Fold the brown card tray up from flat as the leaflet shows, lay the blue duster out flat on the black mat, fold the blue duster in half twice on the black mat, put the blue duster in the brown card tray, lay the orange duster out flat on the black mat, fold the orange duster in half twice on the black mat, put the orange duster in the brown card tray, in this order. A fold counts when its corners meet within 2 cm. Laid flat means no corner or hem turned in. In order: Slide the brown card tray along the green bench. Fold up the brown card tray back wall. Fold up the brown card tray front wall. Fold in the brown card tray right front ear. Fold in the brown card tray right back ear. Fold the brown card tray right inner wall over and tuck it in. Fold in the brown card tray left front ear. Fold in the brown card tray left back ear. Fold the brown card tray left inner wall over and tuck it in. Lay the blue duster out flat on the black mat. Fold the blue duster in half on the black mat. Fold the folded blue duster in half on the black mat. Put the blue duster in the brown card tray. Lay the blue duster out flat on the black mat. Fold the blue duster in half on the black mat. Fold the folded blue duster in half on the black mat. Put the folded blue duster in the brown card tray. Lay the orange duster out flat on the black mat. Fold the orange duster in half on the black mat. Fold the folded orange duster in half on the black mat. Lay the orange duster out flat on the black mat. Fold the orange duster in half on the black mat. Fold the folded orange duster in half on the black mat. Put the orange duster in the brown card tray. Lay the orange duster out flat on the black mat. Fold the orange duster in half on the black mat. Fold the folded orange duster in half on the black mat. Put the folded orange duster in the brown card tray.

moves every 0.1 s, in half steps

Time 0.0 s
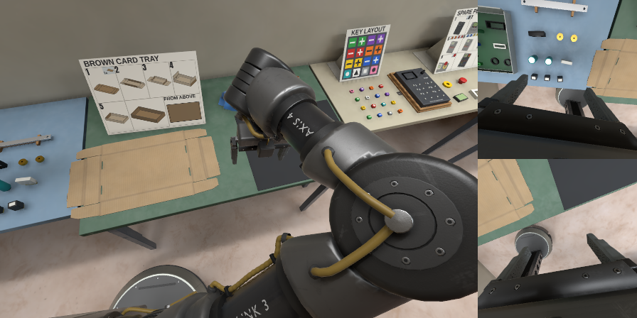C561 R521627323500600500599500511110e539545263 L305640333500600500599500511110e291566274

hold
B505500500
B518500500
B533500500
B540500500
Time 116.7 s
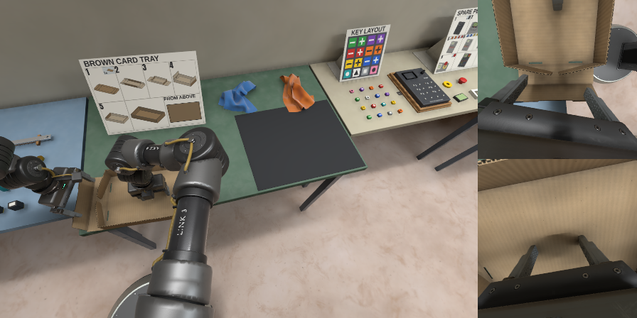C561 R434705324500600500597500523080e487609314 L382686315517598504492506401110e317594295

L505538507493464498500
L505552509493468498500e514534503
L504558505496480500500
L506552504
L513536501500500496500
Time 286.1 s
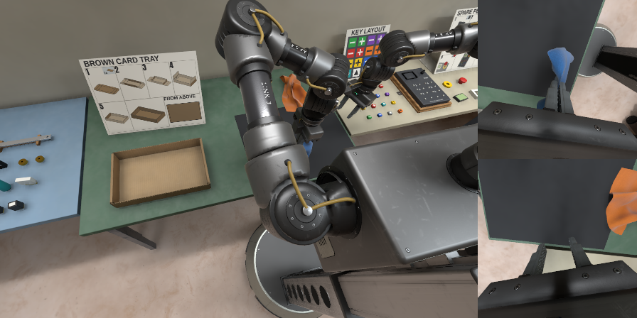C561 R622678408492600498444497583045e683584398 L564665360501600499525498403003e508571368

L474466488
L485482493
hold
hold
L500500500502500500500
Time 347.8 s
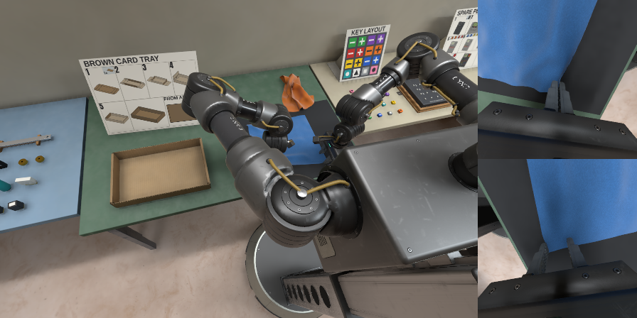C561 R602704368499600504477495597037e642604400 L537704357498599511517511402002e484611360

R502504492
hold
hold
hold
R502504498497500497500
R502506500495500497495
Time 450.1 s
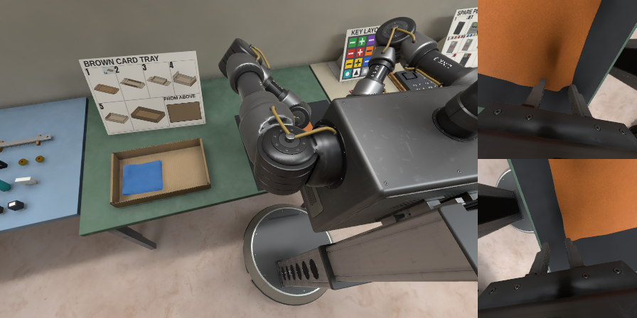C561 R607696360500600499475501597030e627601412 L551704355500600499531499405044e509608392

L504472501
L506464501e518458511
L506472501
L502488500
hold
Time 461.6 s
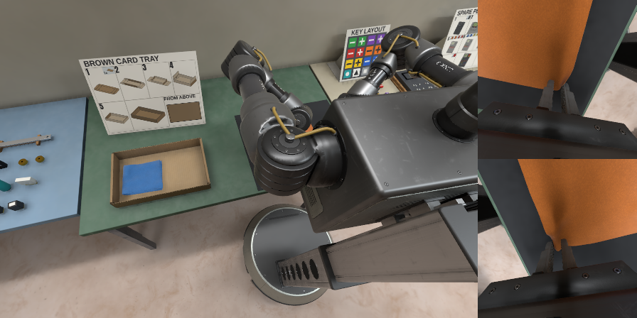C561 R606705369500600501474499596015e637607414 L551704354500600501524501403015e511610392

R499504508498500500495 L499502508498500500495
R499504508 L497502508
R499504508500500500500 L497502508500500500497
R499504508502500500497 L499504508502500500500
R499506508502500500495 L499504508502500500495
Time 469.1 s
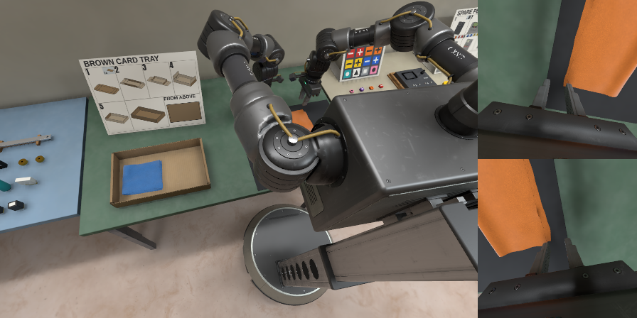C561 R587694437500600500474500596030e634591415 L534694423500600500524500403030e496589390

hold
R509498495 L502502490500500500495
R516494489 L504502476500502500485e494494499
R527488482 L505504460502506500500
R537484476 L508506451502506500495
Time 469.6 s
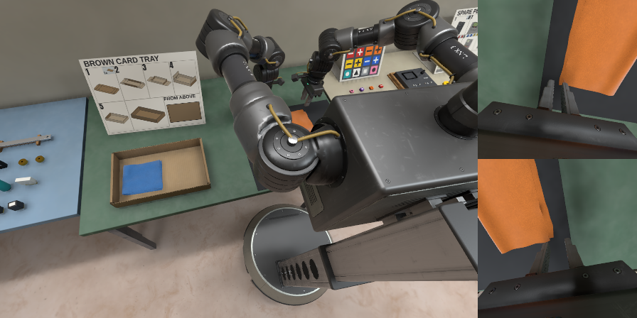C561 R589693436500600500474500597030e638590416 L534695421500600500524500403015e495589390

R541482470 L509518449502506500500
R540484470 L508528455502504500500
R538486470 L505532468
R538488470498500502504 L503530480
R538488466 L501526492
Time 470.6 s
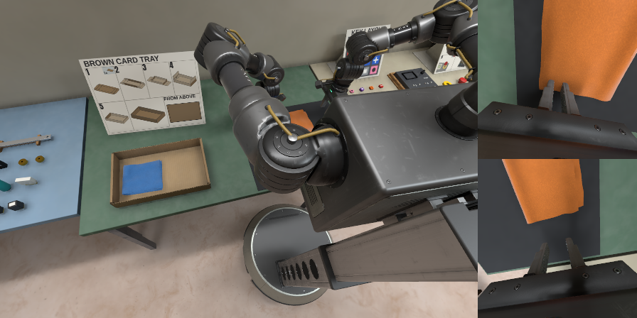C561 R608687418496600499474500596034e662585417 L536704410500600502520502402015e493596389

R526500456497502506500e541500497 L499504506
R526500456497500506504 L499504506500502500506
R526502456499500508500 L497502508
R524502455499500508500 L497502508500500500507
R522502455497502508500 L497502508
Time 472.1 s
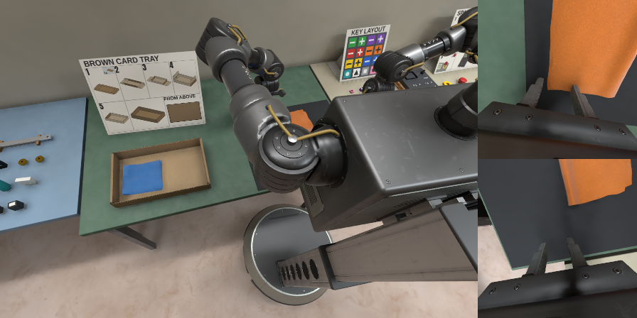C561 R620688395483599495475500597038e683589413 L536701414500600500514500401054e495593390

L520478499500534500507
L523478498500538500500
L523482498500536500500
L516488499500524500500
L506496499
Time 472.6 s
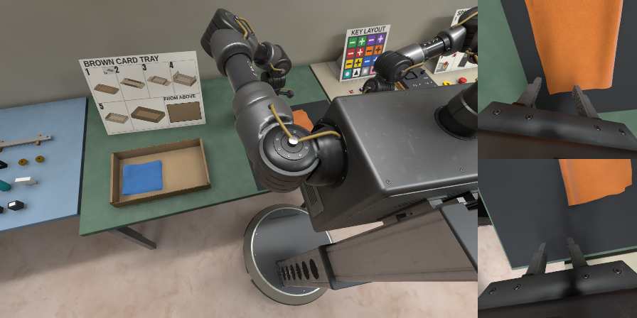C561 R620688395483599495475500597038e683589413 L541697414500600500487500401061e498589391

hold
hold
hold
L511496498500516500506
L521494495500530500513
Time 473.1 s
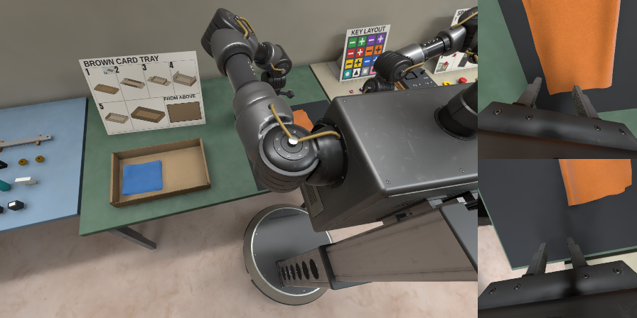C561 R620688395483599495475500597038e683589413 L541697413500600500485500401061e499589391

L529492495500538500500
L532496493500540500519
L532498493500540500500
L530498493500540500525
L530498493500540500500
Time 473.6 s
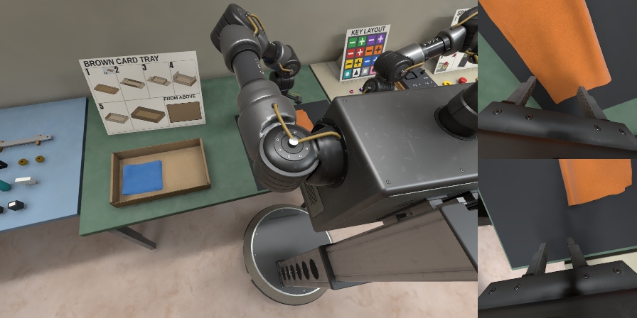C561 R620688395483599495475500597038e683589413 L548696412500600500454500411080e505587393

L532500493500538500506
L532502493500538500500
L529502495500538500505
L529502495500538500500
L532504493500538500500
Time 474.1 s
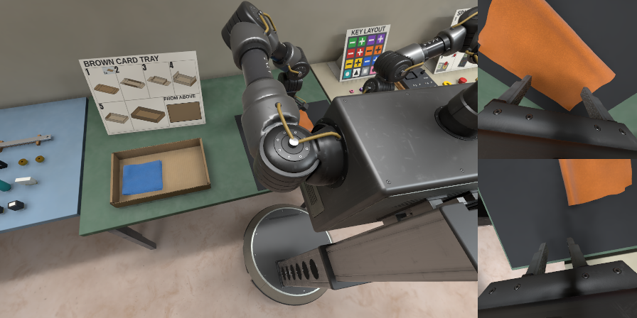C561 R620688395483599495475500597038e683589413 L556696410500600500425500434097e513586395

L532508493500540500500
L531510495500540500503e524518502
L529514495500538500500
L527518494500538500500
L523516496500532500500
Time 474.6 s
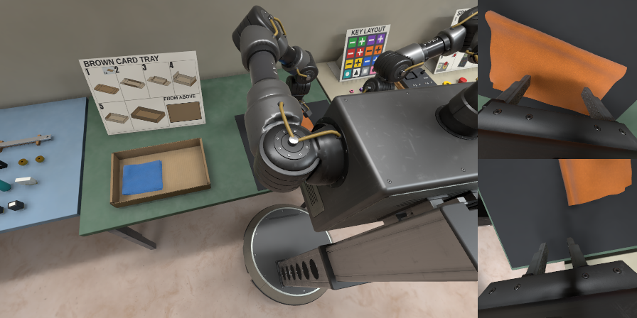C561 R620688395483599495475500597038e683589413 L564699409500600500407500463100e520589395

L516514499500522500500
L508516499500512500500
L502520498e498524500
L500520500
L498516500e490528496
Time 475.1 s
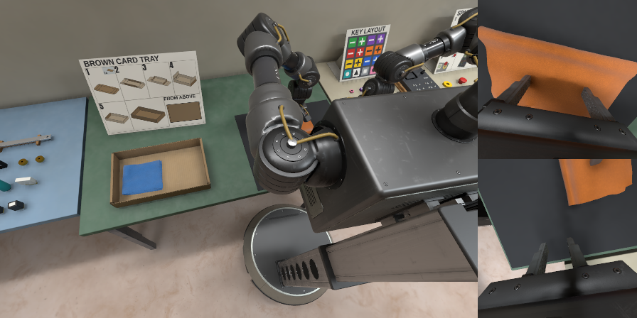C561 R620688395483598496475500597038e683590413 L566703409500600500404500473100e522594396

L500506500
L498504498
L500504498
hold
L500502500500500500500
hold
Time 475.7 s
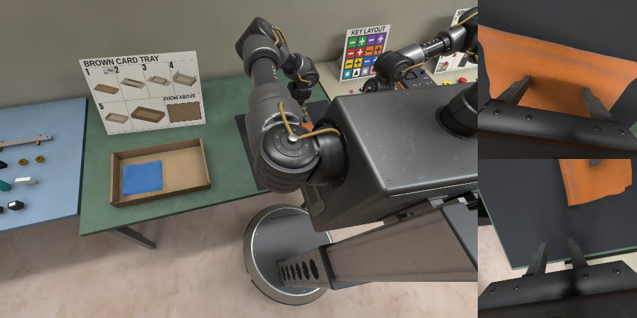C561 R620688395483599495475500597038e683589413 L566704409500600500404500473100e521595395

L500502498
L501502496500496500500
L501502492500492500500
L502502488500486500500
L503502484500480500500
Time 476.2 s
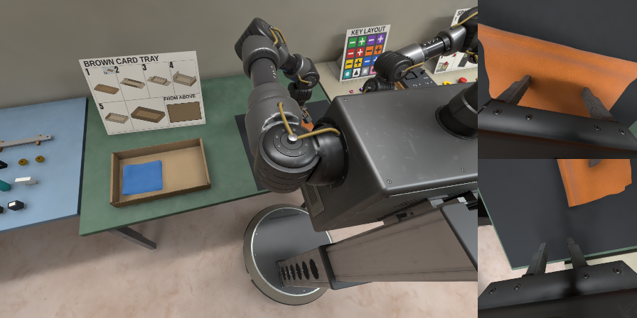C561 R620688395483599495475500597038e683589413 L566704408500600500405500468100e521596395

L503502484500474500500
L505502483498472500500
L505502481498470500500
L504502478500468500500
L504502478500466500500
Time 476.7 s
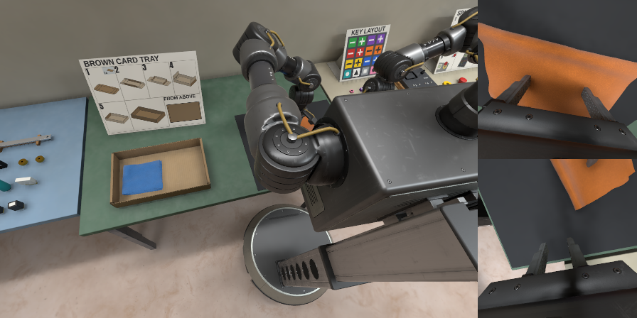C561 R620688395483598495475500597038e683589413 L568704403500600500417500444100e519598395

L504502478500464500500
L506502479500462500500
L506502479500460500500
L506502479500460500500
L505502481500460500500e498510498
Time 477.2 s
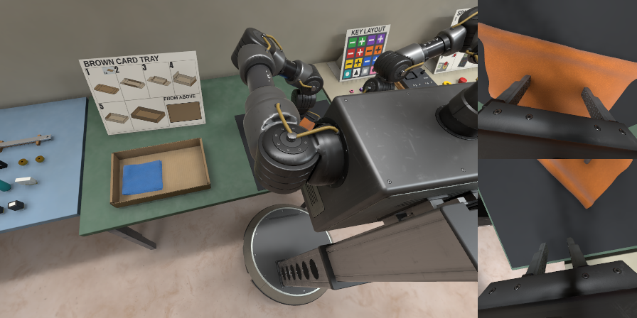C561 R620688395483599495475500597038e683589413 L569704398500600500439500421100e518602394

L505502483498458500500
L505502485500458500500
L502502486500460500500
L502502488500460500500
L499502492500460500500
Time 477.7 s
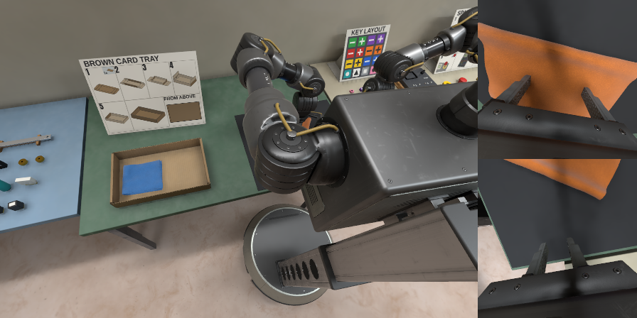C561 R620688395483599495475500597038e683589413 L570704395500600500466500406100e517604394

L501502496500460500500
L500502498500462500500
L500502500500464500500e498504500
L500502500500466500500
L500502500500468500500
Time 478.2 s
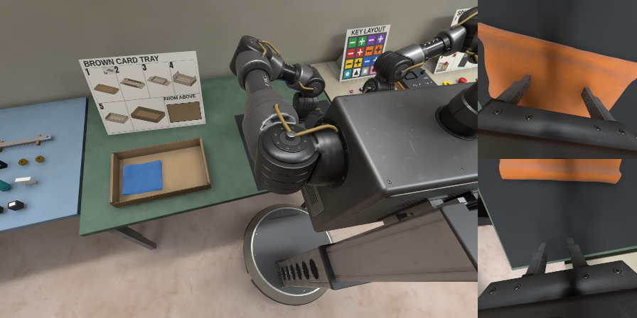C561 R620688395483599495475500597038e683589413 L570704395500600500497500400100e517606393

L500502500500468500500
L498502500500470500500
L498502500500474500500
L500502500500478500500
L500502500500484500500
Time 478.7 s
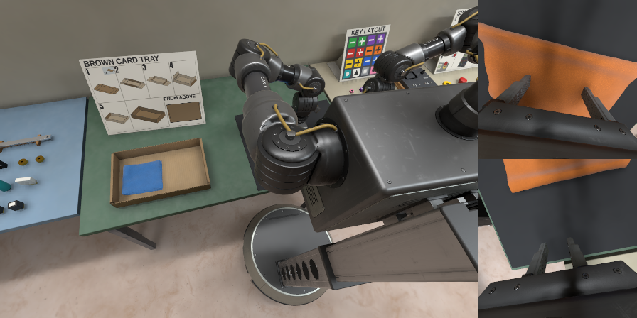C561 R620688395483599495475500597038e683589413 L570704395500600500522500402100e516608393

hold
L500502500500496500500
hold
hold
R491502490500500502500 L498490500
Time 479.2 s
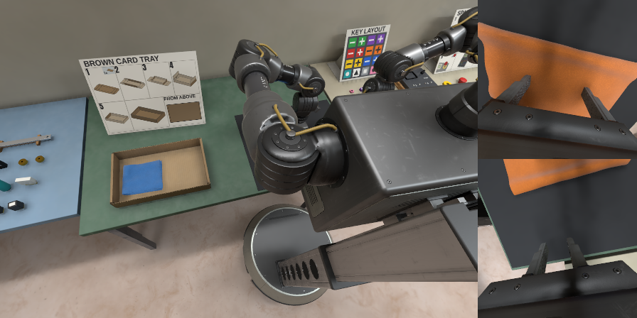C561 R620688395483598495475500597038e683589413 L570704395500600500524500403100e516609393

R481504479499500504500 L499478496500500500490
R468506464499500506500 L495466483
R457508454499500508500 L490464466500500500480e491464507
R452508449499500508500 L484474453502498500500
R452508449499500508500 L481484444502498500486
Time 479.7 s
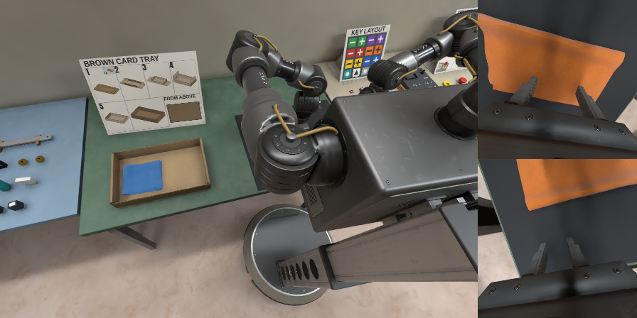C561 R612690386478598495475500597038e676594415 L568698389500600501524501403076e514603394

R452510449499500508500 L480492440e492492499
R451512451499500508500 L480496440500498500486e504480503
R451514455499500508500 L480498440
R448518457501500506500 L482502436502498502489
R447524465501500504500 L484504437502498502500
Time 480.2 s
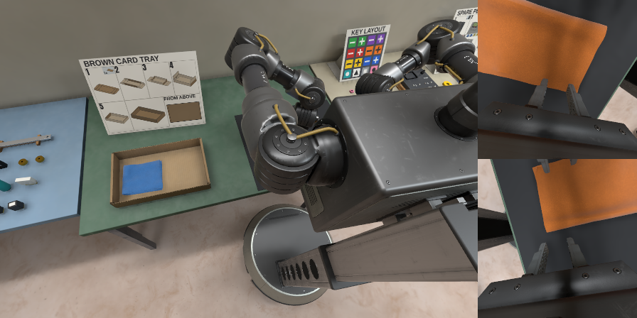C561 R599694374472596494475499597038e663602416 L563697373499600502526503404037e513601394

R446528473 L488510439
R456526484500500502500 L493514454e516518499
R467520488 L501518468
R485512495 L503512484
R494504499e490498500
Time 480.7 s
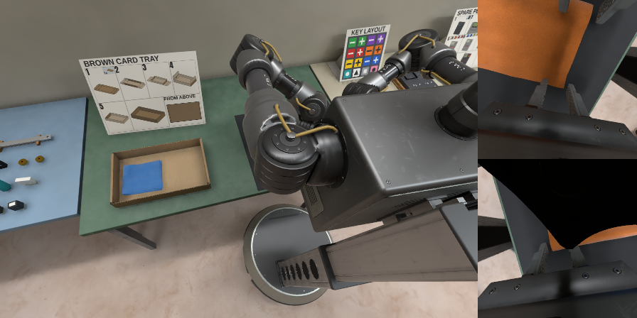C561 R590699370471596494475499597038e652609415 L562700364499600503527503404037e517606393

hold
L500500500
hold
R502506498 L500504498
R502516498500500498500 L500514498
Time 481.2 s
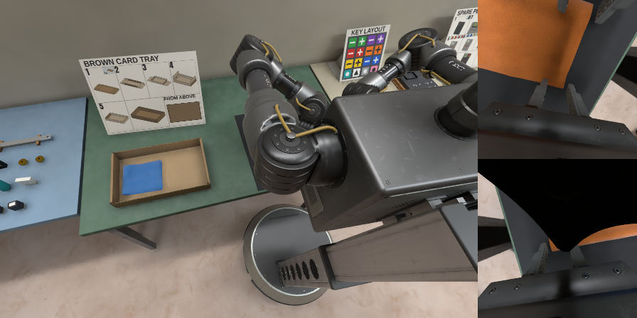C561 R590699370471596494475499597038e652609415 L562700364499600502527503404037e517606393

R500524498501500496500 L498520498
R498524498501500494500 L498522498
R498522498 L498518498
R500516498 L499514496
R502508502500502498495 L500508500500500500494
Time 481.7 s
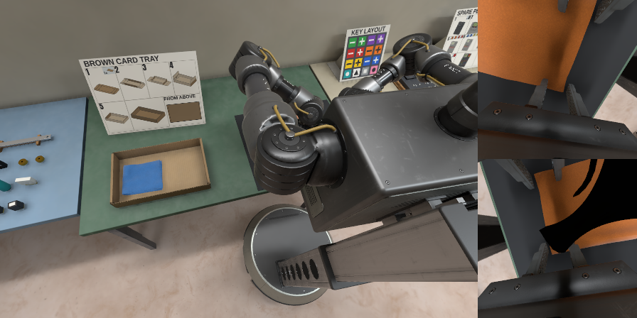C561 R590704370474596495475499597038e650613414 L562704363499600503527503404038e517610392

R501506504 L500506502
R499506506500500500489 L497506506500500500489
R499506508 L497506508
R499506506500500500495 L499506506500500500494
R499506508 L499506508
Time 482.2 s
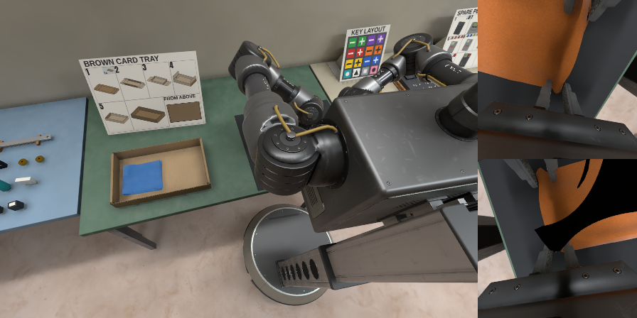C561 R590704371474596496476498597022e650612414 L561704364499600504526504404022e516610392

R499506508500500498494 L497506508498500500493
R498506510 L496506510
R499506508498500500495 L497506508498500500495
R498506510 L497506508
R500506510500500500496 L497506508500500500497
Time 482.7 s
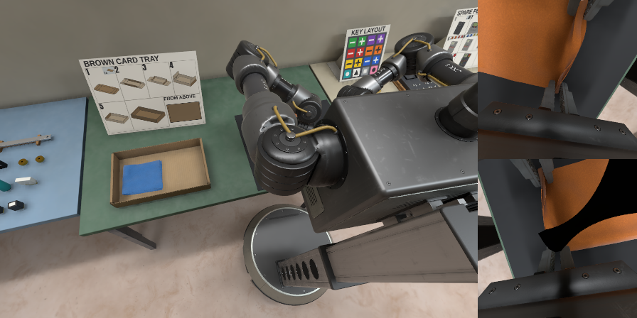C561 R589704373474596495475498597007e650612414 L561704366499600503526503404008e514610392

R500506510 L496506510
R501506508 L496506510
R498506510 L496506510
L496506510
R501506506502500500500
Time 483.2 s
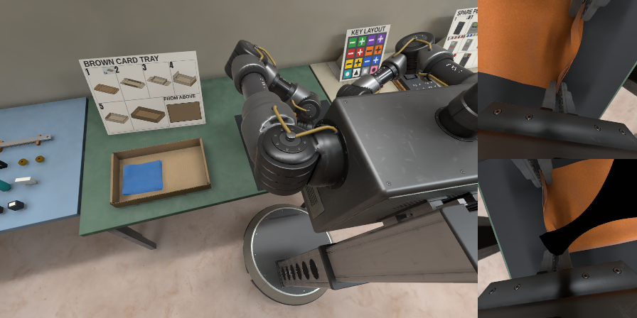C561 R589704374474596496475498597006e651612414 L561704367500600503526503404008e513609392

hold
hold
hold
R502502502 L498500502
R502496502 L498494502
R502484502 L498484502500500500495
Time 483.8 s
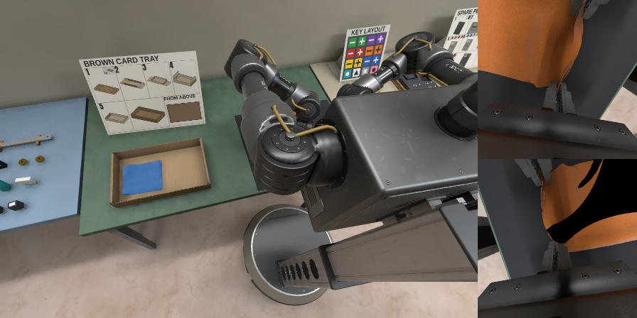C561 R589704375474596496476497597005e651611414 L561704368499600503526503404006e513609392

R500472502500500498495 L497472504
R499460504 L497462506
R497458508 L499460508
R499472508 L499472506
Re500484502
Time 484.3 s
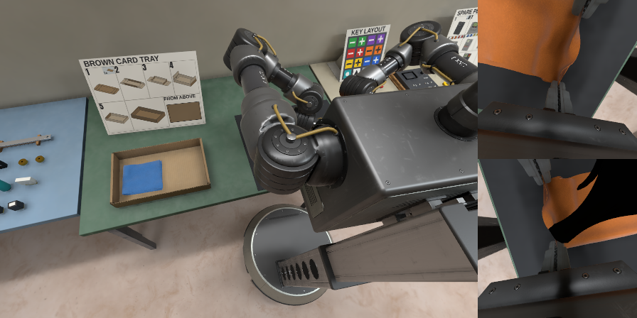C561 R589696376474597497476497597002e650604416 L560696369500600503526503404002e512602394

hold
hold
hold
hold
hold
R495484515496500499500 L497484516496500499500
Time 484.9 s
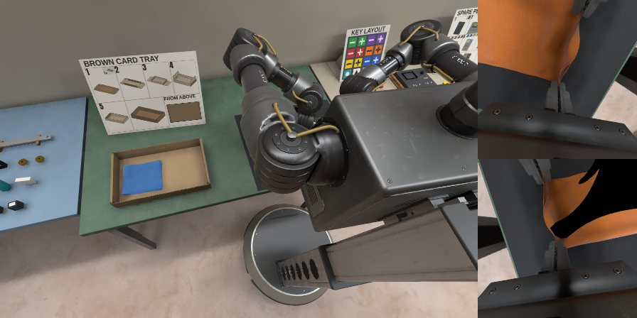C561 R589696376474597497476497597002e650603416 L560696369500600503526503404002e512601393

R491468531490500498500 L493468531492500499500
R488460547488500498500 L488460545488500498500e458450497
R487466551488500498500 L487466551488502496500
R486472559488500498500 L486470559488502496500
R485478562488500496500 L485478562488500496500
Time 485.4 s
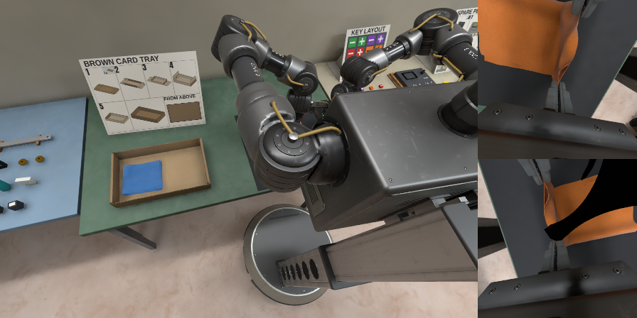C561 R586688387476596488475506597002e654595417 L557688380502600495525494403002e503592392

R483486566488500496500 L485484566488500498500
R482494568488500496500 L482494568488500498500
R483504566488500498500 L482504568488500496500
R485514566488500498500e478500500 L482514568488500496500
R485524562488500498500 L483524566490500496500e512510504
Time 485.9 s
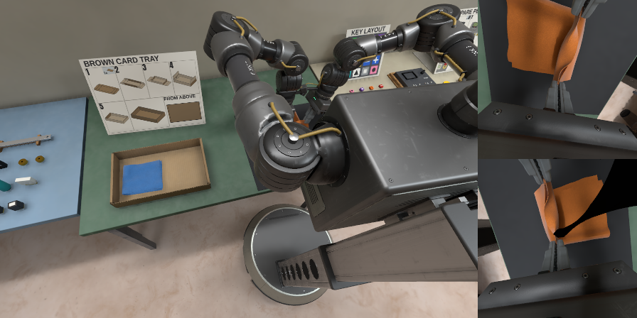C561 R583686401478595479476516596002e652593417 L554687395504599485525485404002e499590391

R484530560490500496500 L486530560490502498500
R485536552490500496500 L487534555490502498500
R488538547490500496500 L488538547488500496500
R491534539488502498500 L491532541488500496500
R493526529490502498500 L493526529490500496500
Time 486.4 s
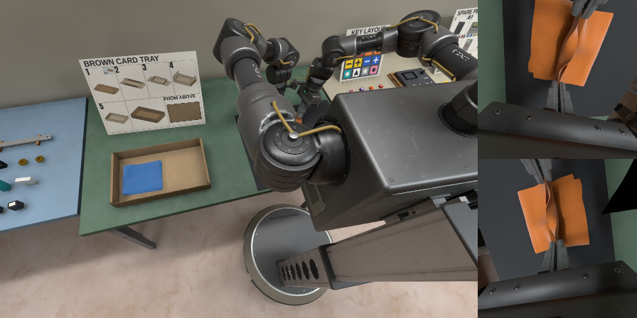C561 R579695416481593469476527593002e641597416 L550695410507596474524473407002e506596393

R497516516494500499500 L497516516
hold
hold
hold
hold
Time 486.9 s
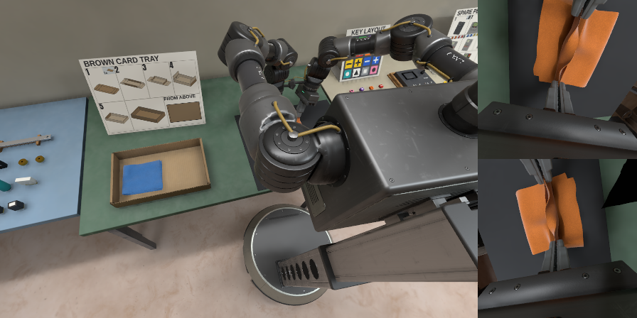C561 R579697418481592466476529593002e639599415 L550697411508596472523471407002e509597393

R499506506 L501508506498500500500
R500512512 L502516511
R502514512 L503520509
R502512512 L503516509
hold
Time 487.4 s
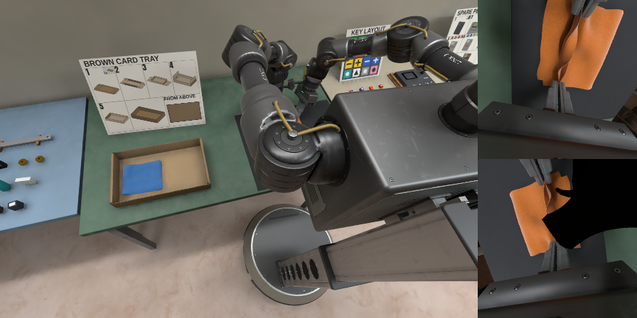C561 R579699420481592466476529593002e637601414 L550700413508595471524470407002e512600393

L502502502
L500502500
hold
hold
R499502506500500500515 L499504504502500502514
R498504510502500500518 L498504510504500503518
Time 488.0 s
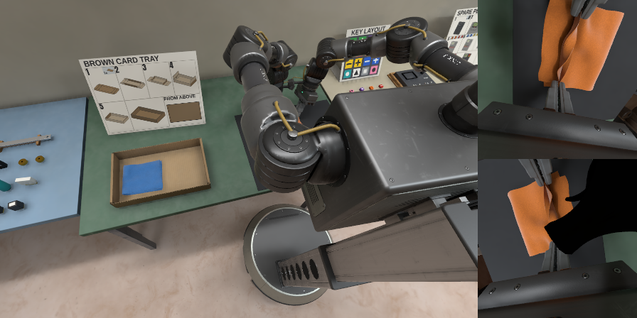C561 R579700421481592466476529593002e636601414 L550701414508596472523470407002e512600394

R496504513504500501500 L498504514506500503500
R495502517506500501511 L496504513506500501517
R495502517510500502500 L495502515508500501500
R495502517514500502500 L495500515512500502500
R495502519513500504500 L497502516515500505500
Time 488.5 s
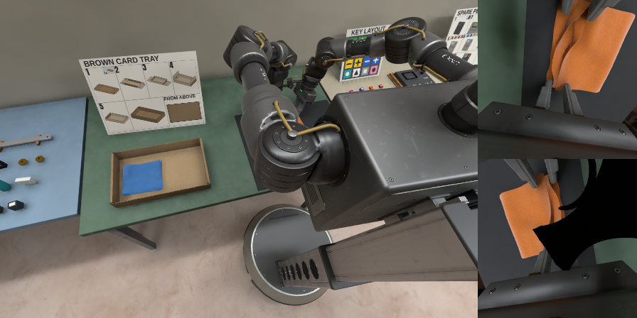C561 R578701424481594471476524594022e636601414 L549702417506597477524476406022e512600393

R494502523513500504500 L497502516515500505500
R494502523513500504500 L497504516513500504500
R494504521512500502500 L495504517512500502500
R495502519510500502500 L495502515510500502500
R495500519510500502500 L495500515510500502500
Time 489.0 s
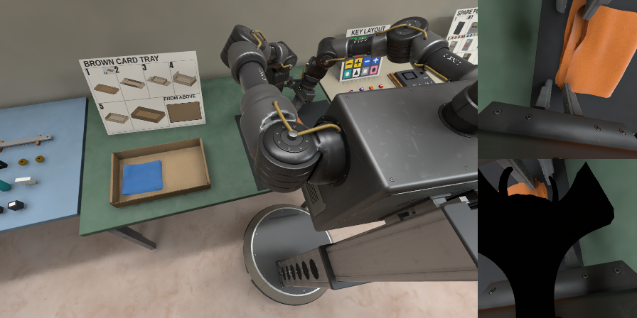C561 R576701430478596482475513596022e637601414 L549703421503599488524488404022e510599393

R495496517508500503500 L498496514508500501500
R497490516508500503500 L496490512506500501500
R500478512508500503500 L499478508508500503500
R503468505508500501495 L500466502508500503495
R508456491508500501500 L504456490508500501500
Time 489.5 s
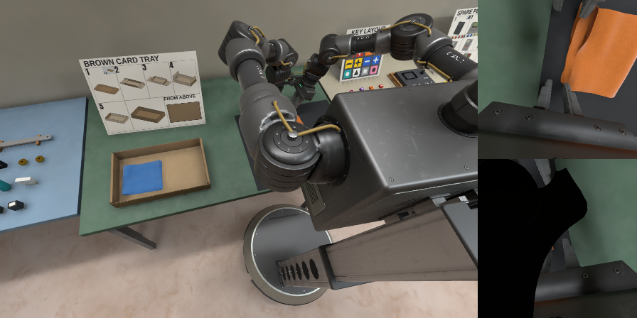C561 R576698434476596489475505597022e640598415 L548699424501600495525495403022e509596393

R512454480506500501500 L505454483506500501500
R509468481504500501505 L503468484
R506488491500500500515
R500500498
hold
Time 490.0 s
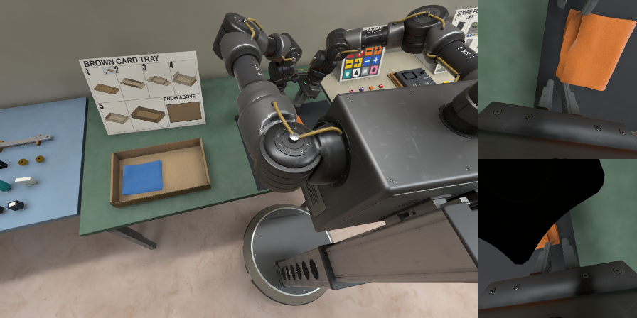C561 R578691431475597492475502597028e645594417 L549692422501600498525498403017e505592393

R498500500500500500489
hold
hold
hold
R501502494503498494500 L490498488
